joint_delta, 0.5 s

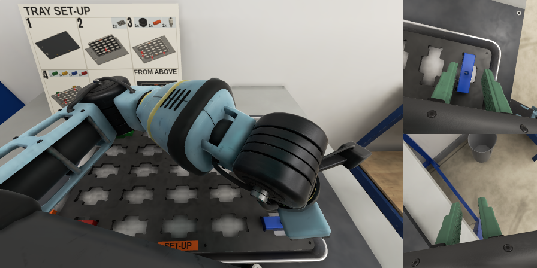R joints 25 73 25 125 -112 96 37, 436 -488 140, 48 -12 -87, -22 -98 1, 24. L joints 114 4 -80 120 -107 77 40, 318 -142 125, 12 -49 -86, -97 -24 0, 36. Torso joints 405. Base. Camera 192 17 433, 66 15 -73, 22 -98 0

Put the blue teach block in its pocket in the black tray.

L530493541486547523492500 B500500500
